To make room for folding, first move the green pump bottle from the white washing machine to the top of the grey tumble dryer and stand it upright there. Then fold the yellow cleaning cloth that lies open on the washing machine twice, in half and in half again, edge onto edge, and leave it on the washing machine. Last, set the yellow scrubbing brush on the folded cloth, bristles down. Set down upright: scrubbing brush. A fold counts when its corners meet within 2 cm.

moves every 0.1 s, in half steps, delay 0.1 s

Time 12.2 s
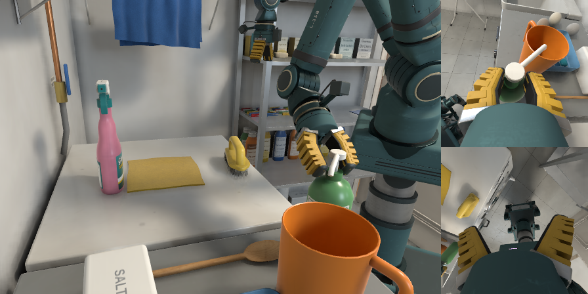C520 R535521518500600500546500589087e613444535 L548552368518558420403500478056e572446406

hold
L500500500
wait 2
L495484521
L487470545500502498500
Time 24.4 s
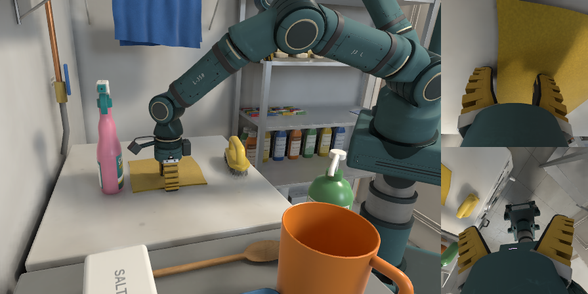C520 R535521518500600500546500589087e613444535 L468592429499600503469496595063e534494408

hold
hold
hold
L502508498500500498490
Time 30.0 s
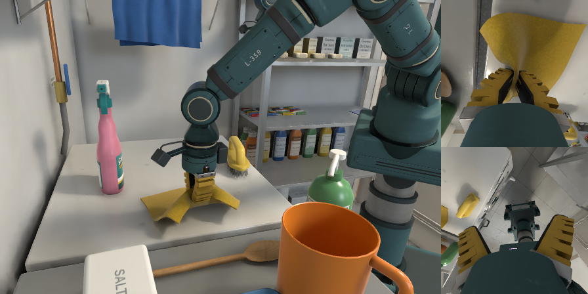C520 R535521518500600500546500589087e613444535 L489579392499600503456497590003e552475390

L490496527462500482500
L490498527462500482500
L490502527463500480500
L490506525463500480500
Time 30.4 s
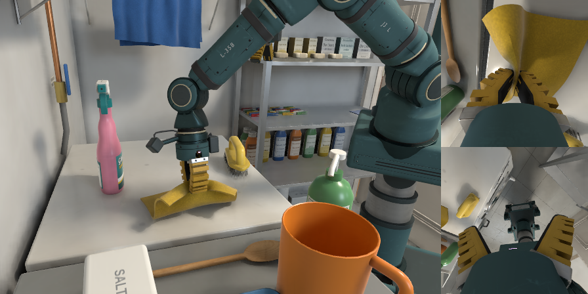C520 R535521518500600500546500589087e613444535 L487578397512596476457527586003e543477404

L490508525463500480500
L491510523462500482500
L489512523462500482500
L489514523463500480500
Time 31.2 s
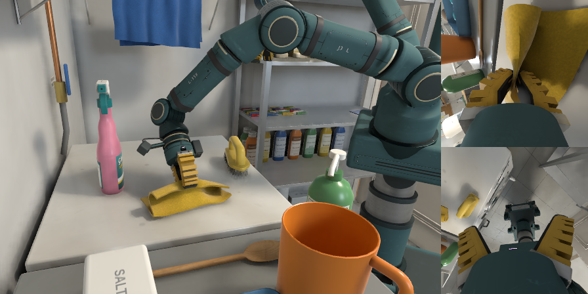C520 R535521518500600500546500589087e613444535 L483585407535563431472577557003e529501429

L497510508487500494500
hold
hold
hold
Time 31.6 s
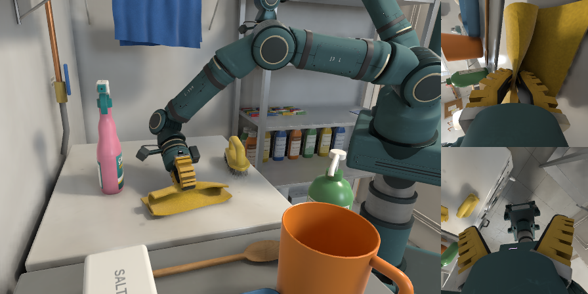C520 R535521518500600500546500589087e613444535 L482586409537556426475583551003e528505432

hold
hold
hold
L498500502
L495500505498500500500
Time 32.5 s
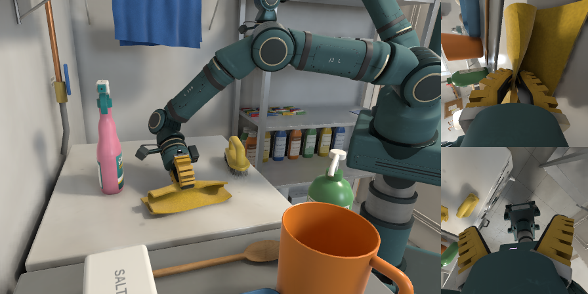C520 R535521518500600500546500589087e613444535 L481586410537556426475583550003e528506433

L500488500
L500486502500500500530
L491488519
L482490538500500500519
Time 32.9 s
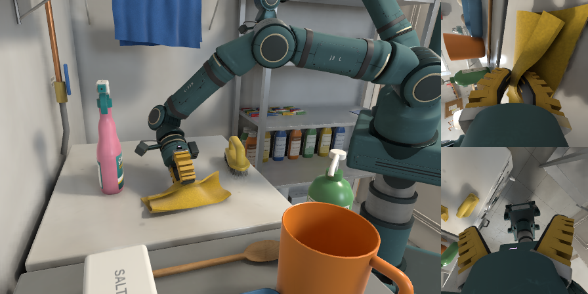C520 R535521518500600500546500589087e613444535 L480583411537556426475583550028e528505434

L476488549502500500500
L479482547506500503500
L490476537519500511500
L504468525532500517503
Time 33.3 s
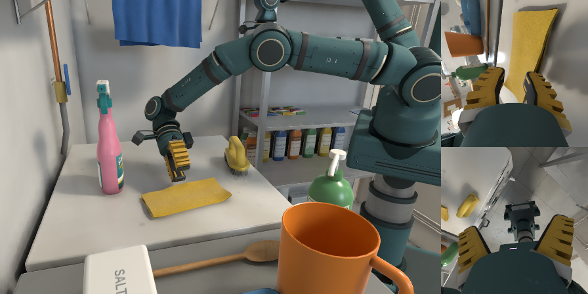C520 R535521518500600500546500589087e613444535 L476579421535562430472578556035e528503438

L514464514537500520500
L519466509538500518500
L517472507534498517500
L514478504528498514500
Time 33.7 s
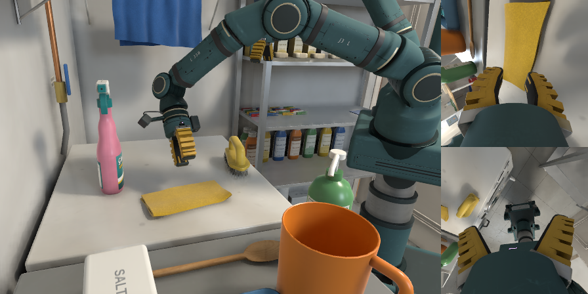C520 R535521518500600500546500589087e613444535 L480572424525582449463557573039e534485428

L508486501517500507500
L504494501506500501503
hold
hold
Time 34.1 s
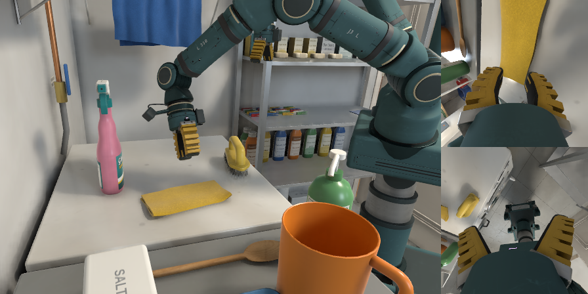C520 R535521518500600500546500589087e613444535 L481571424523587455461550577039e536480424

hold
hold
L500502500500500500496
hold
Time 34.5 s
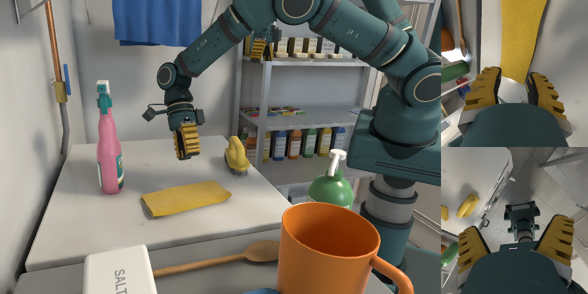C520 R535521518500600500546500589087e613444535 L481571424523587455461550577044e536480424

L500500500
L500500500500500500506
hold
L502500498502508500500
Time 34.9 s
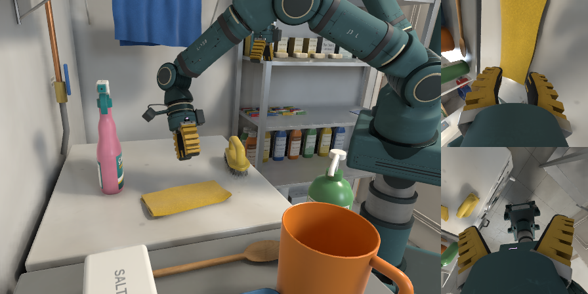C520 R535521518500600500546500589087e613444535 L481571424523587455461550577041e536481424

L509502497509520497500e507488479
L515502494515534494500
L522504491521546493500
L524504491524556491515
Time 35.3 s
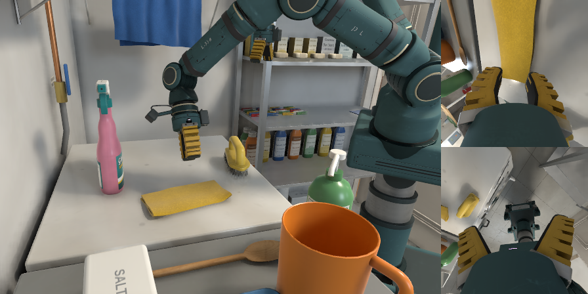C520 R535521518500600500546500589087e613444535 L484571423516590460483543589041e539476419

L527506492524560491500
L527506492524562491485
L528506490523566493500
L528504490521566497500
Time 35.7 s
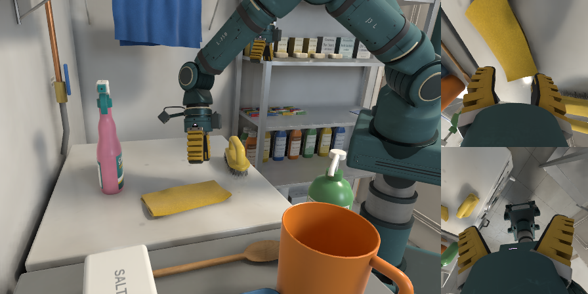C520 R535521518500600500546500589087e613444535 L490573421505596471529526592058e545470410

L528504490519566497500e533480452
L527506492518566499500
L526508490516564502495
L528516490516564502500
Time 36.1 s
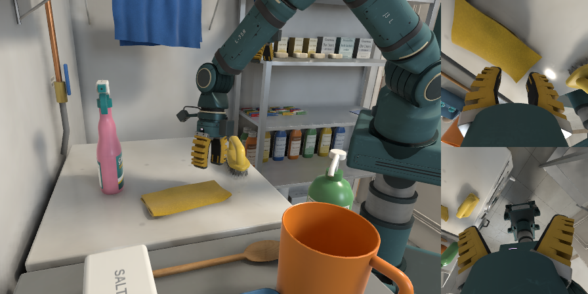C520 R535521518500600500546500589087e613444535 L496574419494599484570515569043e552466401

L526526492514560502500
L519538493510544501500
L509548497506522501500
L502540500
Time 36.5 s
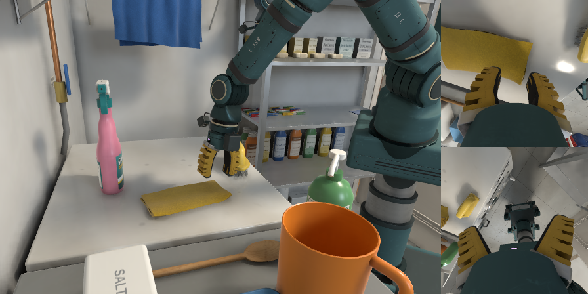C520 R535521518500600500546500589087e613444535 L500582417489599495589512544045e553468395

L498518502
hold
L502500500
hold
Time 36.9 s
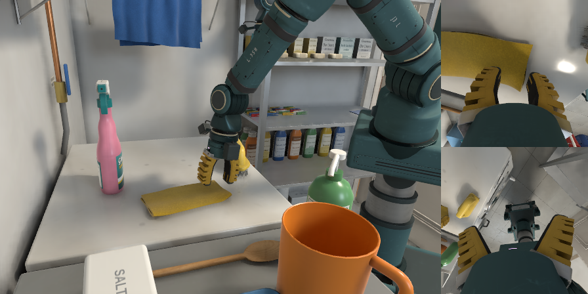C520 R535521518500600500546500589087e613444535 L500584417489599495589512544045e552470395

hold
hold
L500512502500498500500
L499526506500496500500
L499530510500496500500
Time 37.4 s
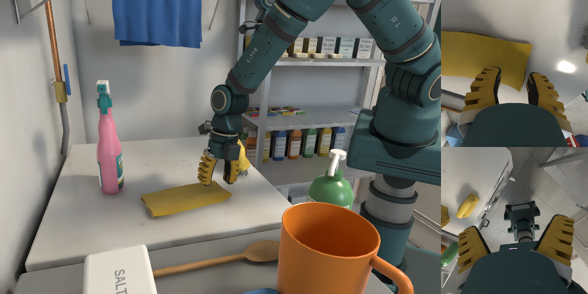C520 R535521518500600500546500589087e613444535 L500586418490599495588512545045e550471396

L501524508500496500500
L501514504
hold
hold
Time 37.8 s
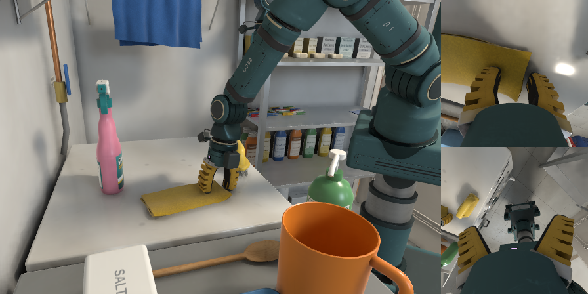C520 R535521518500600500546500589087e613444535 L500590419490599494587512547045e548473397

L500502500
L500504500
L500506500
L500506500
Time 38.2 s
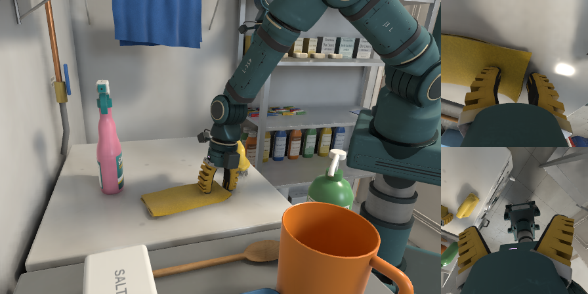C520 R535521518500600500546500589087e613444535 L500591419490599494587512547045e548474397

L500506500500500500492
L500508500500500502500
L500506500497500504484
L500506500497500506500
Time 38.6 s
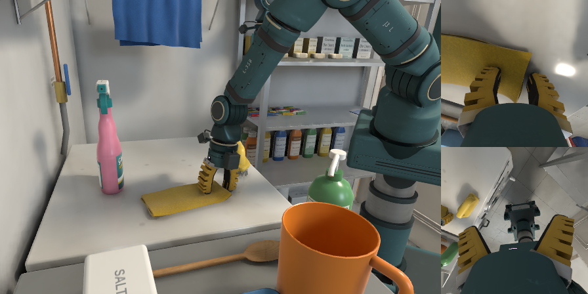C520 R535521518500600500546500589087e613444535 L500591419489599494587513547043e548473398

L498508500495500507488
L500508500495498509500
L498506500494498511490
L498506500492500515500
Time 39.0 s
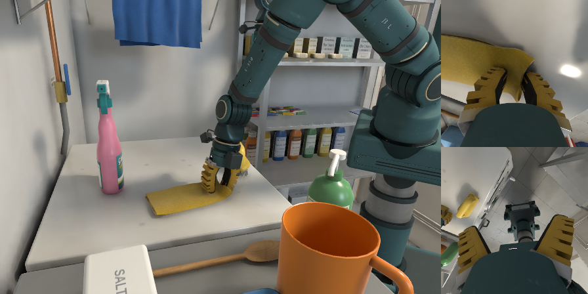C520 R535521518500600500546500589087e613444535 L501591420483598491586520547022e547471402

L498506500491500517491
L500508500492500515500
L496508497492500513495
L496508497495500507495
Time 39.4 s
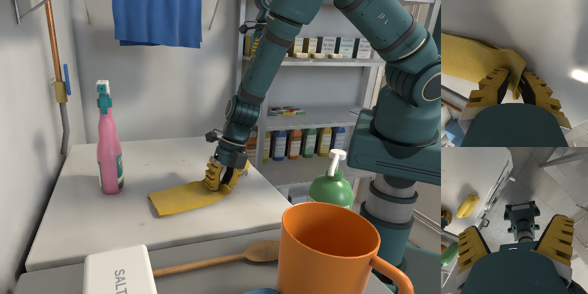C520 R535521518500600500546500589087e613444535 L501591420473595485584531545010e547469406

L495506495
hold
L495504495
hold
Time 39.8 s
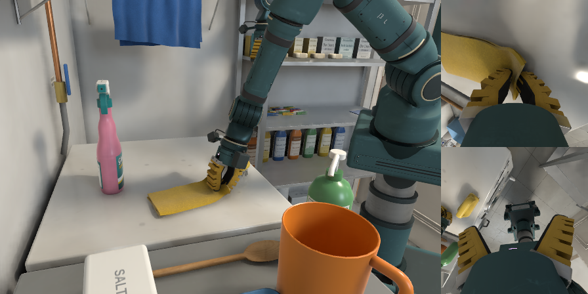C520 R535521518500600500546500589087e613444535 L501590420471594484583533545006e547469407

hold
hold
hold
hold
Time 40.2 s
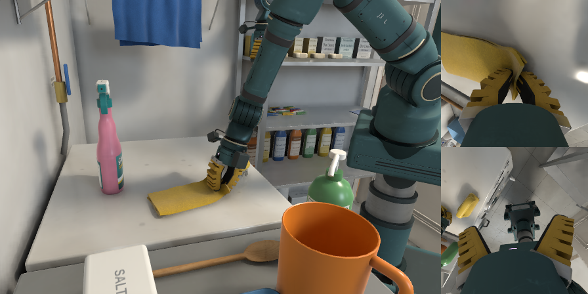C520 R535521518500600500546500589087e613444535 L501590420471594484583533545005e547469407

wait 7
L494504497
hold
hold
hold
hold
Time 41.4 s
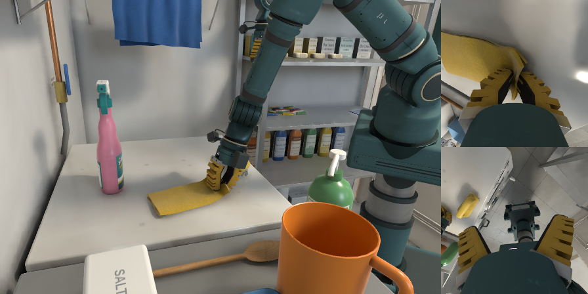C520 R535521518500600500546500589087e613444535 L501590420471594484583533545005e547469407

hold
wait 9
L497506495
hold
hold
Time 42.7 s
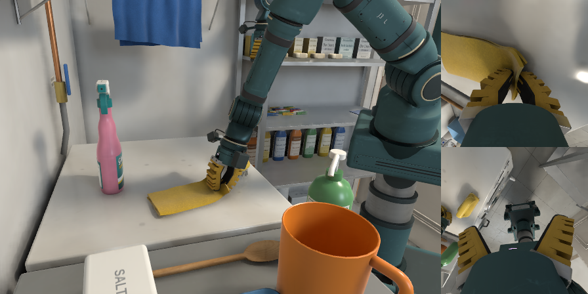C520 R535521518500600500546500589087e613444535 L501590420471594484583533545005e547469407

L497504495
hold
hold
hold
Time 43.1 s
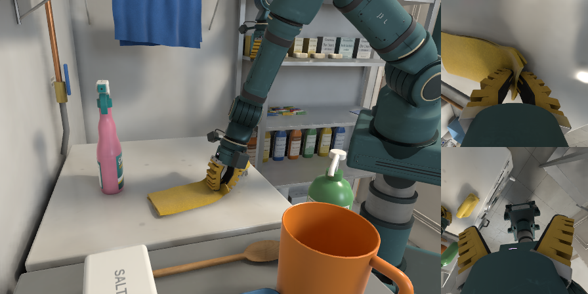C520 R535521518500600500546500589087e613444535 L501590420471594484583533545005e547469406

L496506497
hold
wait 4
L496504497
hold
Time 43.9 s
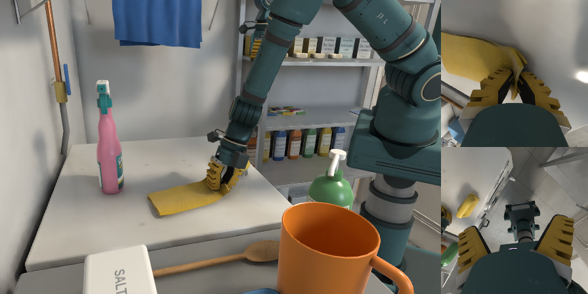C520 R535521518500600500546500589087e613444535 L501590420471594484583533545005e547469407

hold
L497506495
hold
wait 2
L496492497503498494500
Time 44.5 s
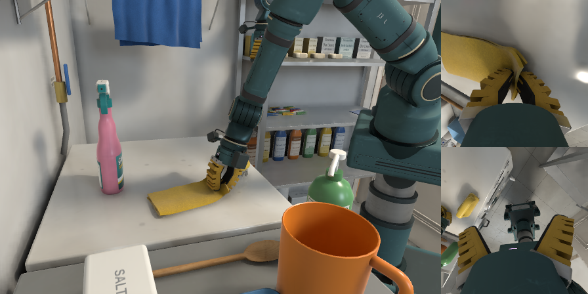C520 R535521518500600500546500589087e613444535 L501590420471594484583533545005e547469407

L493482495506498489500
L493478495508500487500
L494478497508500487500
L498486500
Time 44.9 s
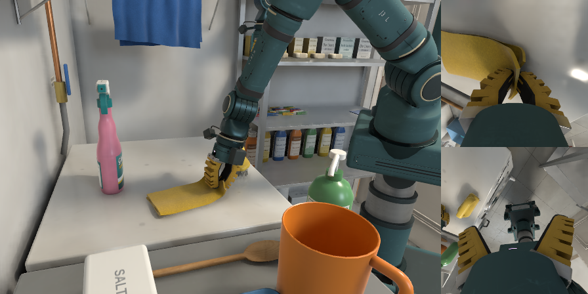C520 R535521518500600500546500589087e613444535 L500587419479597488585524547004e549467405

hold
L500500500500500498500
hold
hold
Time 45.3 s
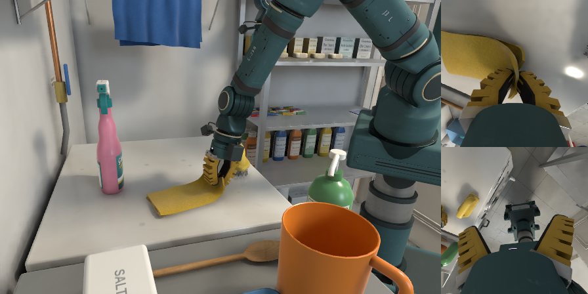C520 R535521518500600500546500589087e613444535 L500586419481598489586521547004e550467404

hold
L504504503503500494522
L506508503506500489540
L506506503508500487540
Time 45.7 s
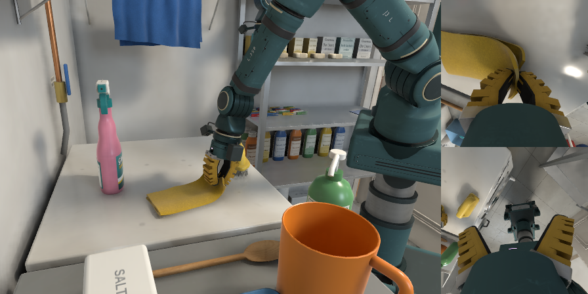C520 R535521518500600500546500589087e613444535 L500586419484598491586518547004e550468402

L506502503508500489540
L504500503505500493530
hold
hold
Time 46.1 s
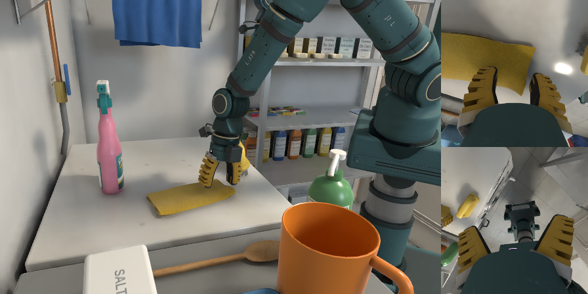C520 R535521518500600500546500589087e613444535 L501587420491599495587510548058e550470399

hold
hold
L496504501500498500500
L488514502503492496500
L488520502503492496500
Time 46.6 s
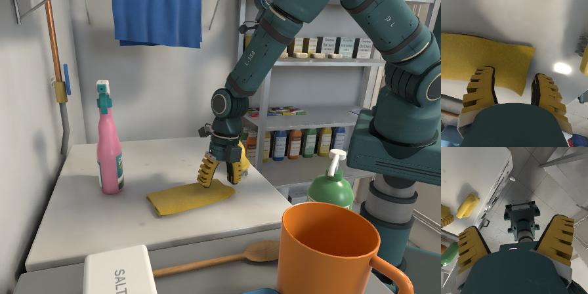C520 R535521518500600500546500589087e613444535 L500587420491600495587510549059e549472399

L492520499
L498512500
L500508500
L500508500
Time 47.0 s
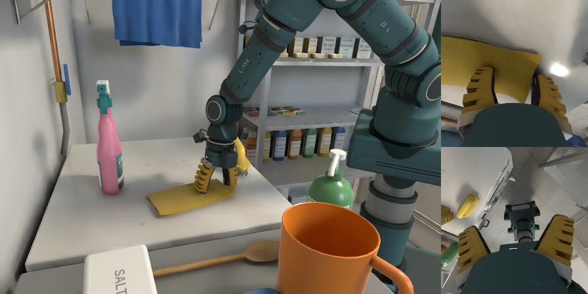C520 R535521518500600500546500589087e613444535 L499591420493600496585508552059e547474399

L500508500
L500508500
hold
hold
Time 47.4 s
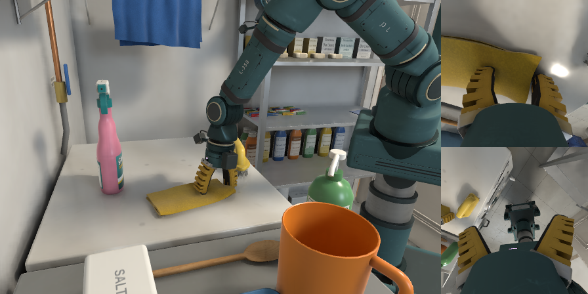C520 R535521518500600500546500589087e613444535 L499591420493600496585508552059e547474399

L500508500500500498490
L502506500
L504506503500500498483
hold
